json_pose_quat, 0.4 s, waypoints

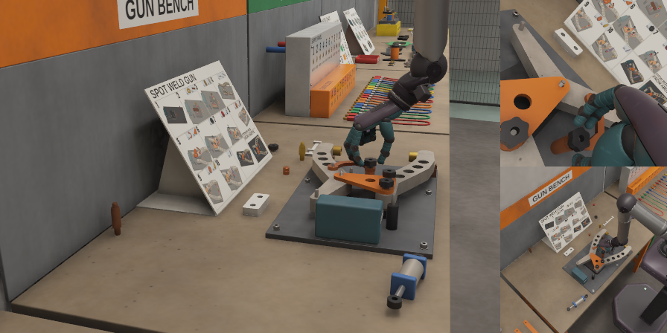R 438 130 87, 0 0 -100, 97 23 0, 34, tips 7 22 123, 25 67 125, 6 74 125, -10 42 57, -22 41 52. Base. Camera 292 1368 487, 31 -89 -32, -95 -32 -1
{"arm": {"position": [0.438, 0.130, 0.087], "rotation": [0.002, 0.619, 0.785, 0.000], "gripper": 0.034, "thumb": [0.007, 0.022, 0.123], "index": [0.025, 0.067, 0.125], "middle": [0.006, 0.074, 0.125], "ring": [-0.010, 0.042, 0.057], "little": [-0.022, 0.041, 0.052]}, "base": [0.000, 0.000, 0.000]}

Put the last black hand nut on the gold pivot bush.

{"arm": {"position": [0.437, 0.131, 0.087], "rotation": [0.002, 0.622, 0.783, -0.001], "gripper": 0.040, "thumb": [0.014, 0.019, 0.124], "index": [0.024, 0.075, 0.126], "middle": [0.006, 0.074, 0.126], "ring": [-0.010, 0.040, 0.063], "little": [-0.021, 0.039, 0.057]}}
